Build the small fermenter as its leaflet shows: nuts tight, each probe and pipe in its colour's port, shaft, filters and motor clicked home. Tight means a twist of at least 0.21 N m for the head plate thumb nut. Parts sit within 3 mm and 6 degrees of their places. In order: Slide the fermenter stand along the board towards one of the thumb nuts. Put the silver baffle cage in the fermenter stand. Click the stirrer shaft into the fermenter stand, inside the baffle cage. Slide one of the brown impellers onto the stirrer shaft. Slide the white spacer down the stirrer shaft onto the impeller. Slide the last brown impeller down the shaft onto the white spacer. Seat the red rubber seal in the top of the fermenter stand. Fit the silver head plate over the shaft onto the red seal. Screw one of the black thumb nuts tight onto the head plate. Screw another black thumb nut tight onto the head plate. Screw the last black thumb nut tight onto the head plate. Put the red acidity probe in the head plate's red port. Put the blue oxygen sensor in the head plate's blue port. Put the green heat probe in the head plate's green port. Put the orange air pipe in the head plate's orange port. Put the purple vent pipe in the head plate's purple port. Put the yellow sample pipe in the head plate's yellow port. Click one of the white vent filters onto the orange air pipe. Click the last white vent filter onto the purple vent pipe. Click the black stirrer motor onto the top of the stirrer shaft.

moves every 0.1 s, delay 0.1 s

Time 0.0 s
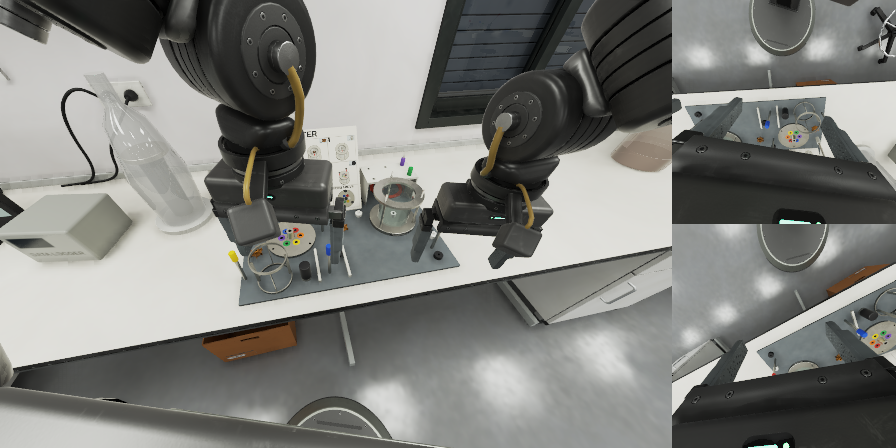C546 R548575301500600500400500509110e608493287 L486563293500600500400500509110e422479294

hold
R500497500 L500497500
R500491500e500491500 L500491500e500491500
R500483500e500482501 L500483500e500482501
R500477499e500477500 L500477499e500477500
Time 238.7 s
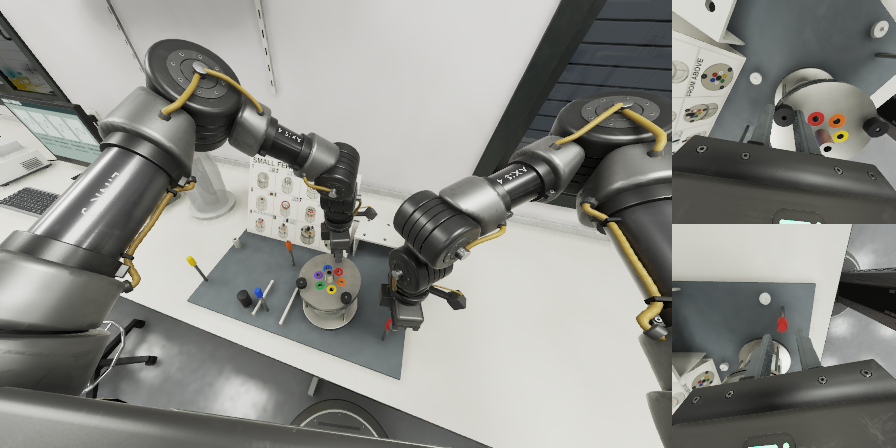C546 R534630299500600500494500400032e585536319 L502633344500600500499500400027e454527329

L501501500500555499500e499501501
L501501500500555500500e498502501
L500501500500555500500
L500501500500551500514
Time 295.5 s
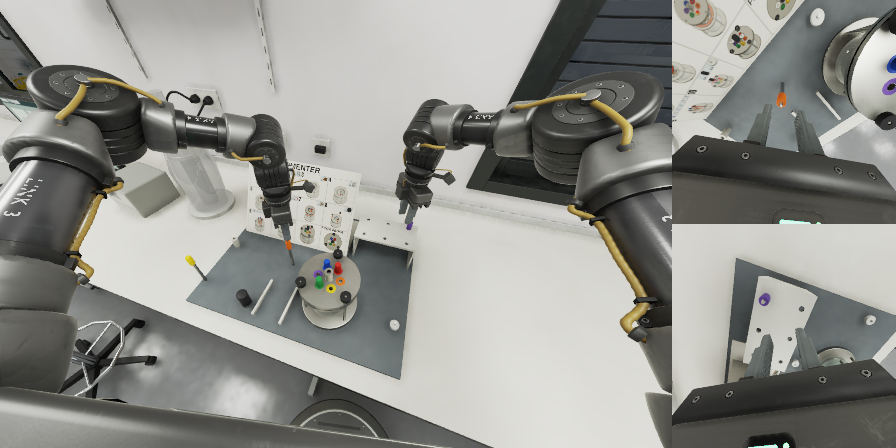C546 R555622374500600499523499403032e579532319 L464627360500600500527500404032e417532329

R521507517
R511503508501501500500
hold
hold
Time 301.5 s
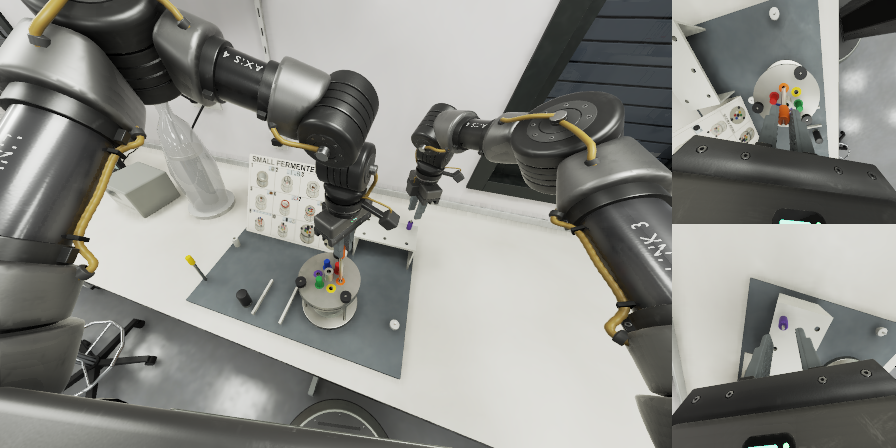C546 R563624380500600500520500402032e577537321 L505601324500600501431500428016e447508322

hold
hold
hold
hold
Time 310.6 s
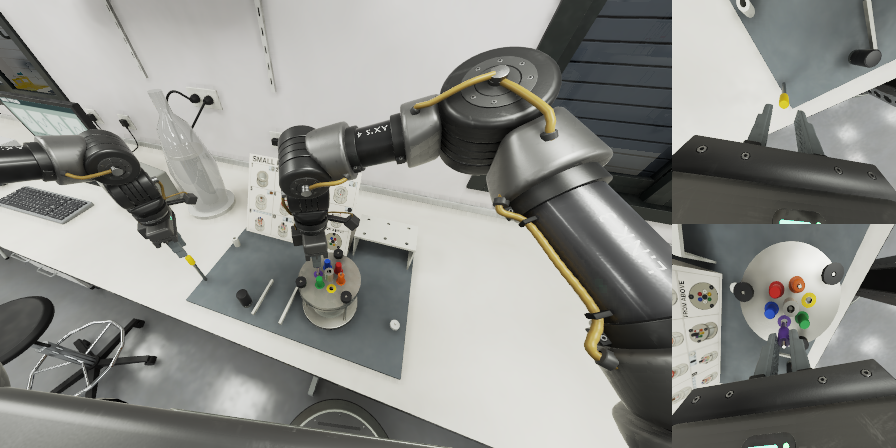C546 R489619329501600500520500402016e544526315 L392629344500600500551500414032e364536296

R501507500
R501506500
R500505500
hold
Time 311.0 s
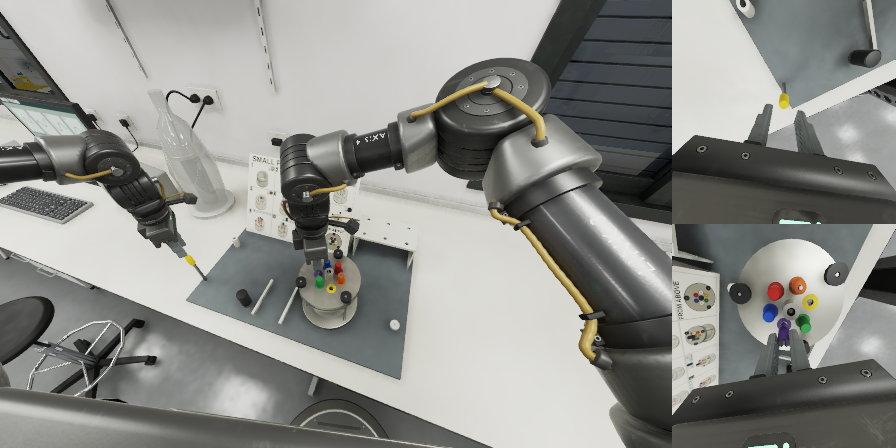C546 R489622329501600500520500402016e543528315 L392629344500600500551500414032e364536296

hold
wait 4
R501509500 L500509500
R501517499 L500518500e499515503
R501517500 L500520500
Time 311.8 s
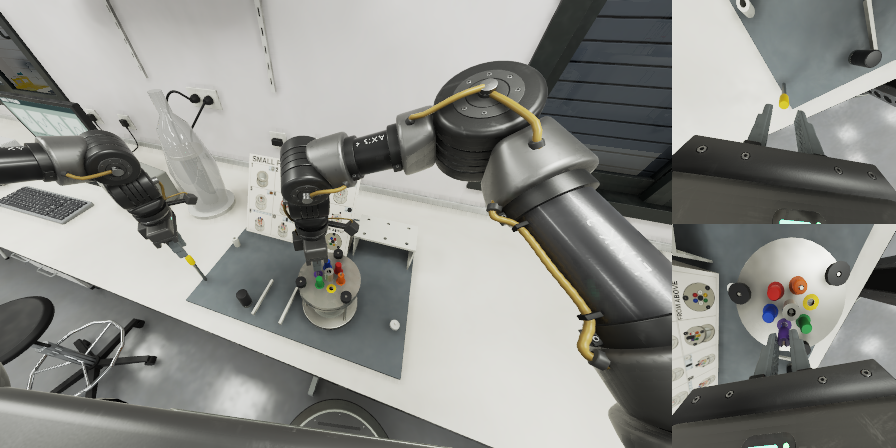C546 R489624329501600500520500402016e543530316 L392630344500600500551500414032e364536296

R501511500500500499515 L500517501
R501505500500500499507 L501514501
R501501499 L501512499
L501507499e499507500
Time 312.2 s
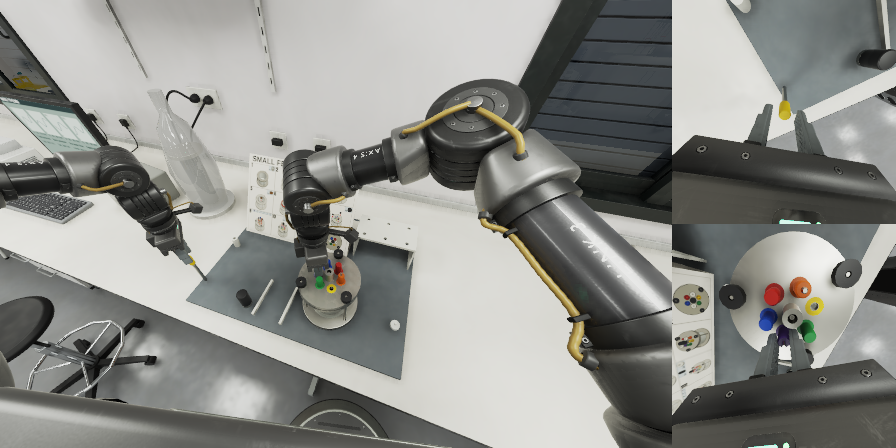C546 R489629329502600500520500402022e543533316 L392638344500600500551500414032e365542297

Le498506499
hold
L500500500500499500468
hold
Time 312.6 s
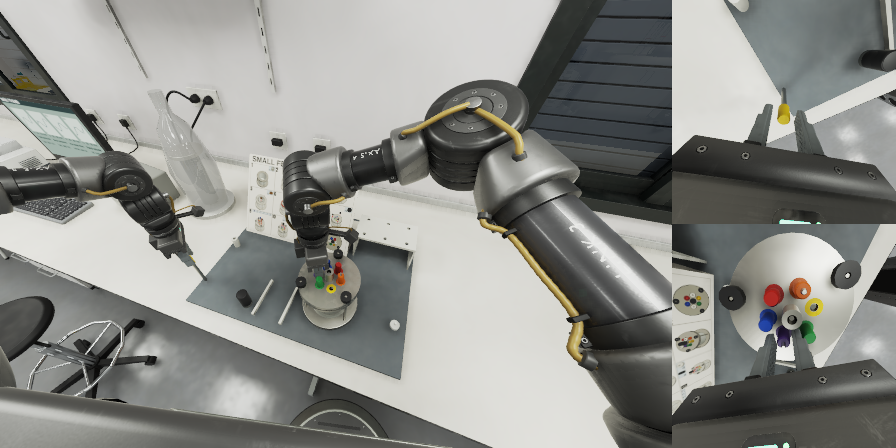C546 R489629329502600500520500402023e542533316 L392640344500600500551500414032e364544297

L500499500500500500500
hold
R500500500
hold
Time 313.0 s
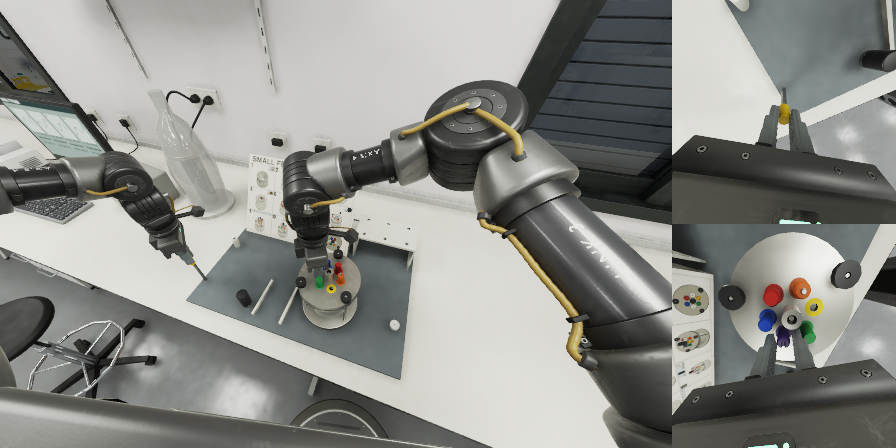C546 R489629329502600500520500402023e542534316 L392640344500600500551500414016e364544298

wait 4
L501498500
L501488500
L501477500
L501470499
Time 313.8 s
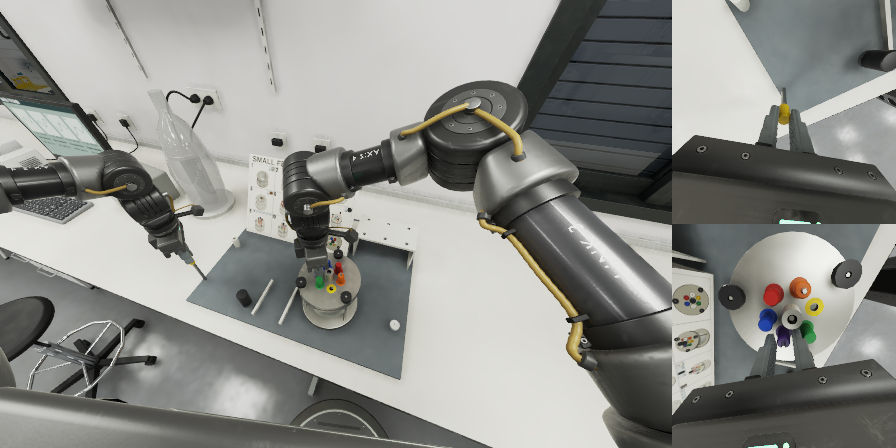C546 R489630329502600500520500402023e542534316 L392638344500600500551500414016e364543297

L501471498
L500481499
hold
hold
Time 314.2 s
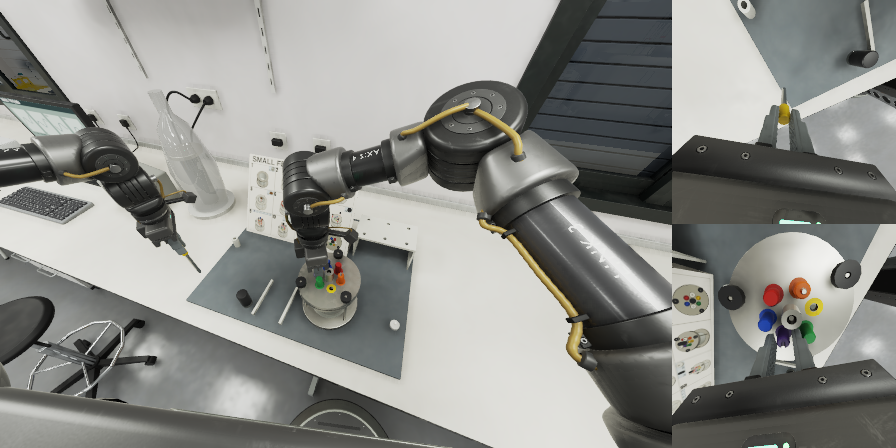C546 R489629329502600500520500402023e542534317 L392628344500600500552500414016e363539295

hold
hold
hold
R501499499 L501499499
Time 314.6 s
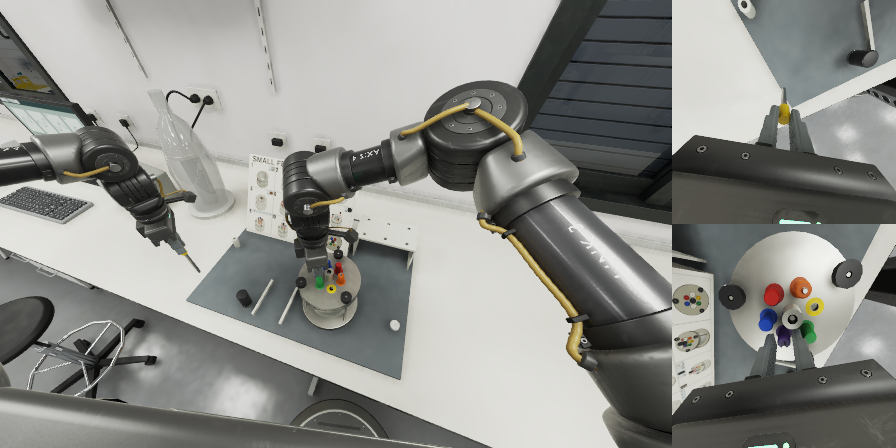C546 R489630329502600500520500402023e542534316 L392628344500600500551500414016e363539295

L501499499
hold
hold
R500490500 L509494498500498500500
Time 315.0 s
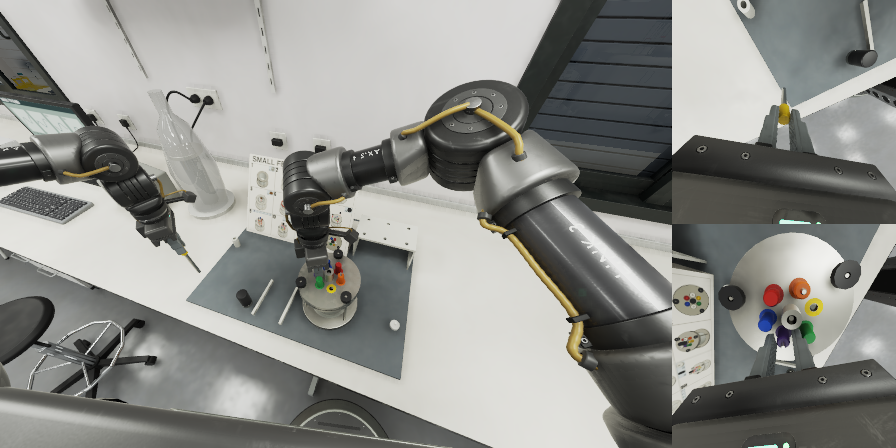C546 R489629329502600500520500402023e542533316 L392628344500600500551500414016e363539295

R502480499 L520487495500496500500
R509472499 L532480490500493500500
R519470498500500501520 L541475486500491500500e512480508
R533478498e534479500 L546472487500490500500e518474511
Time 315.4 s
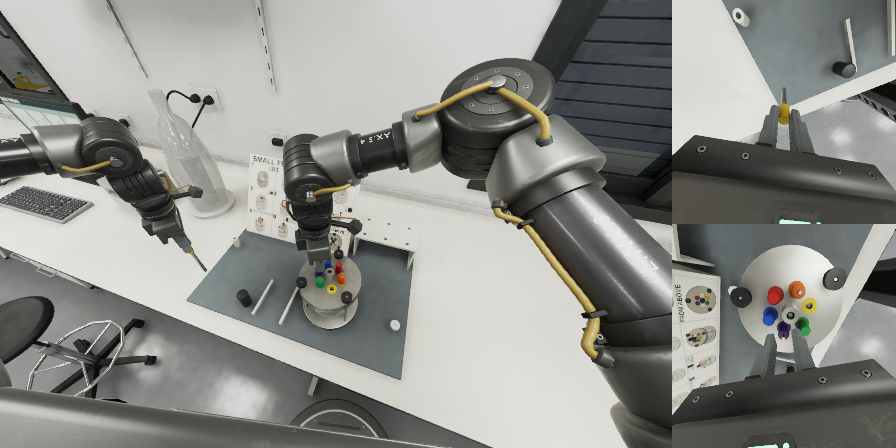C546 R492620329502600500520500402023e545528316 L402622341500600500558500419016e365536296

R546487498 L550471489500489500500e525467514
R551494498 L549472490499489500500e526469514
R551496498 L547472491499490500500e527473514
R550498497 L545472490499490499500e527475512
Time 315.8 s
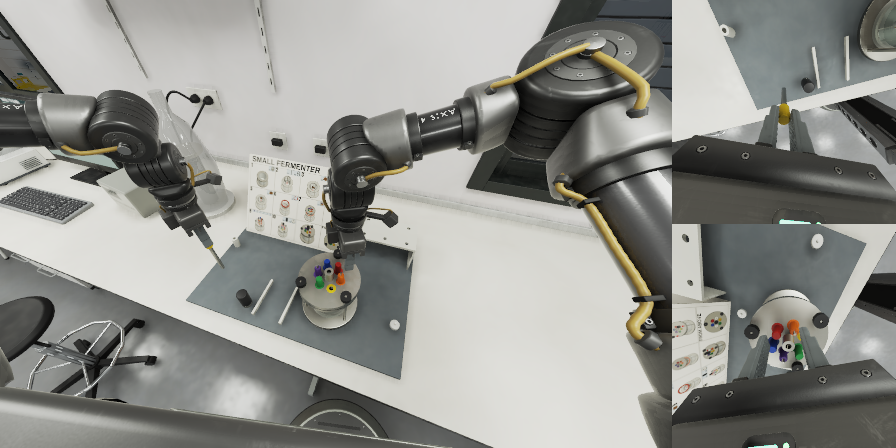C546 R510615328500600501520500402043e562521316 L422609337499600500570501429016e374524302

R551498496 L545472488500489499500e532468509
R551498496 L546473487500489500500e534468508
R552499497 L547475487500490500500e535475509
R552500498 L550478487500490500500e537479510
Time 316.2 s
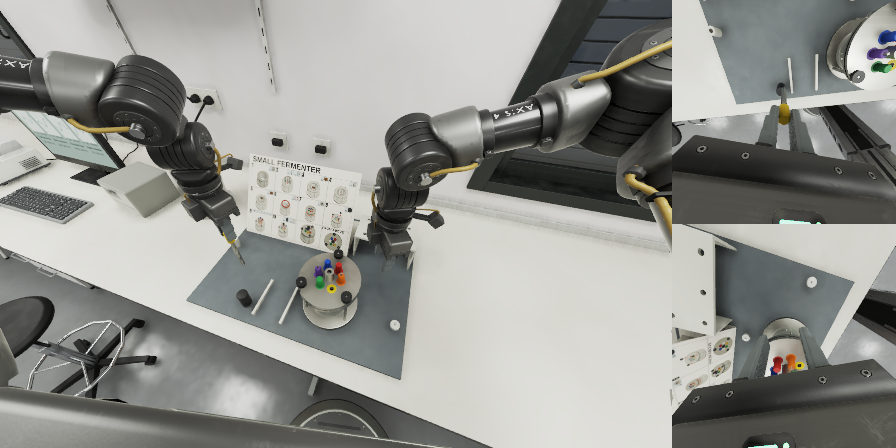C546 R529615327501600500520500402043e584520314 L439599333500600500579500439016e387511306

R548500499 L552481487499489500500e539480510
R536500500 L552485487499489499500e542484510
R524500500500500500500 L552488487500489499500e543487510
R511500500 L552493485500489499500e547490510
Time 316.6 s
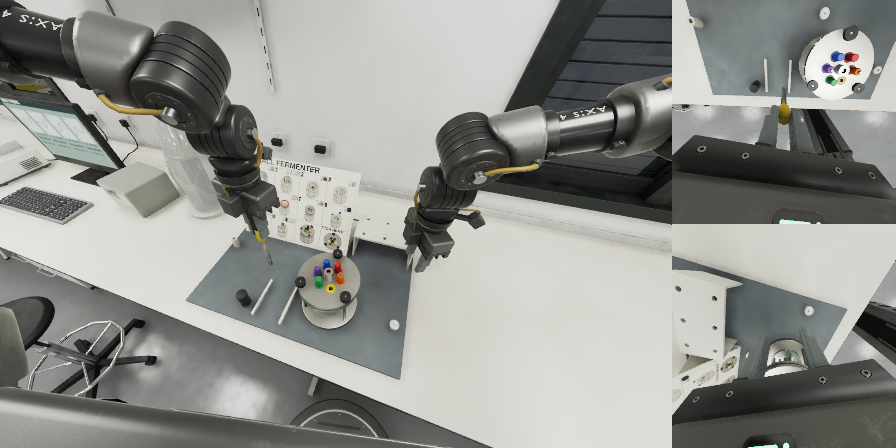C546 R549614327500600500520500402043e600519309 L463590327500600500589500454016e403503311

L553497485500490500500
L555500486500490500500
R500500500 L554503487500490499500
L544513490500491499500
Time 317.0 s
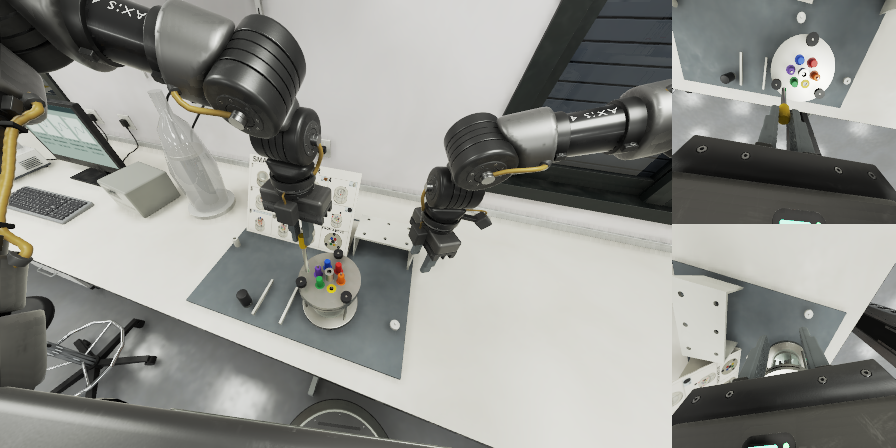C546 R551615327500600500520500402043e604519308 L487589321499600500595501468016e426500315

L532522493500494499500
L516525497500497499500
L505523500
L499514500
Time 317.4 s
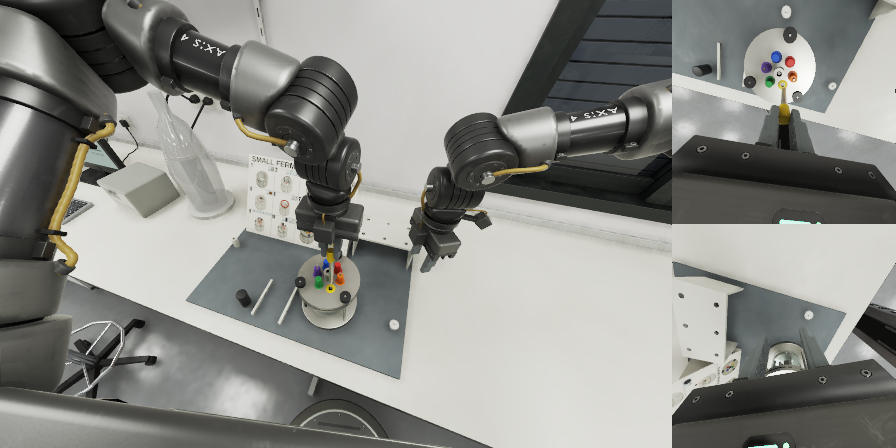C546 R551615327500600500520500402043e603519308 L498597319500600500597500476016e440505320

L499505500500500500500
hold
hold
hold
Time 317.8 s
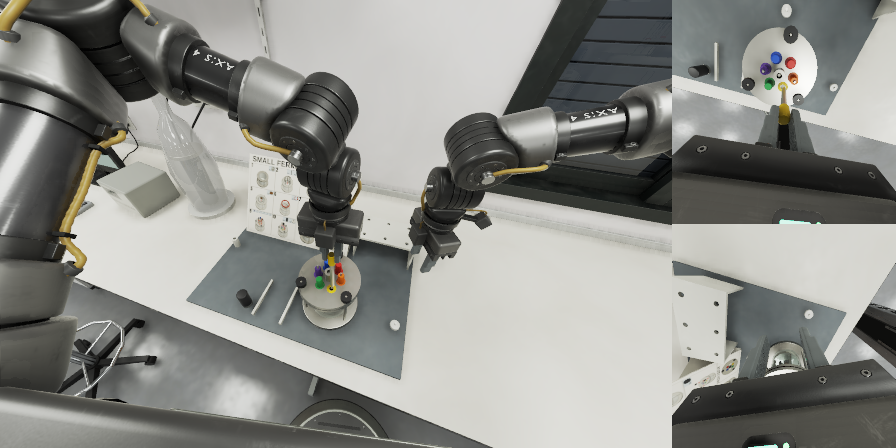C546 R551615327500600500520500402043e604519308 L499601319500600500597500476016e441508321

hold
L499500500
hold
hold
